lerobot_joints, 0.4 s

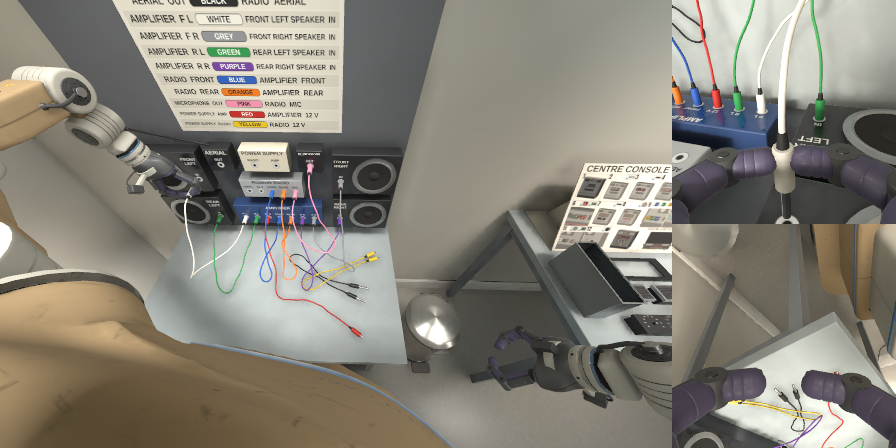R joints 73 59 -99 121 -47 -12 -22, 315 -217 171, 12 42 -90, -96 27 0, 20, tips 0 -19 130, 0 18 131. L joints 82 85 -83 68 -78 15 10, 335 606 262, 25 -21 -94, -39 87 -30, 6, tips 0 11 129, 0 -11 129. Torso joints 589. Base. Head 26 50. Camera 85 35 714, 57 28 -77, 43 -90 0
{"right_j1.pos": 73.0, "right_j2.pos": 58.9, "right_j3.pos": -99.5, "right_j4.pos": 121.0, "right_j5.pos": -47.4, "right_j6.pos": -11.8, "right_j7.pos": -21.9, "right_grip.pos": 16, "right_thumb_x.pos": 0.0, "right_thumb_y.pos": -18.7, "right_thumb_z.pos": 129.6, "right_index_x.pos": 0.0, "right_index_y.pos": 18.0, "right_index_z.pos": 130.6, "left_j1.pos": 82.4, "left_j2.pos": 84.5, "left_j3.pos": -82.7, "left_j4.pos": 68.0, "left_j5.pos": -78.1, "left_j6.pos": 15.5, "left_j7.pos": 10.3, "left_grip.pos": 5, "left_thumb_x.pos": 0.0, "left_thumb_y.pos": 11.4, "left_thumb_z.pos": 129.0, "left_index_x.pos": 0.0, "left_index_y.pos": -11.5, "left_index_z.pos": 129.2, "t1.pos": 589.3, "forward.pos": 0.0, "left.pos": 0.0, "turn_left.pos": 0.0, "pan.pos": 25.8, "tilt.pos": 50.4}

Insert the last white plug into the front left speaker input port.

{"right_j1.pos": 73.0, "right_j2.pos": 58.8, "right_j3.pos": -99.5, "right_j4.pos": 120.8, "right_j5.pos": -47.4, "right_j6.pos": -11.7, "right_j7.pos": -21.9, "right_grip.pos": 16, "right_thumb_x.pos": 0.0, "right_thumb_y.pos": -18.9, "right_thumb_z.pos": 129.7, "right_index_x.pos": 0.0, "right_index_y.pos": 18.2, "right_index_z.pos": 130.7, "left_j1.pos": 83.6, "left_j2.pos": 80.9, "left_j3.pos": -83.2, "left_j4.pos": 61.0, "left_j5.pos": -81.3, "left_j6.pos": 15.8, "left_j7.pos": 6.3, "left_grip.pos": 0, "left_thumb_x.pos": 0.0, "left_thumb_y.pos": 4.8, "left_thumb_z.pos": 125.5, "left_index_x.pos": 0.0, "left_index_y.pos": -1.5, "left_index_z.pos": 123.9, "t1.pos": 589.3, "forward.pos": 0.0, "left.pos": 0.0, "turn_left.pos": 0.0, "pan.pos": 25.7, "tilt.pos": 50.4}
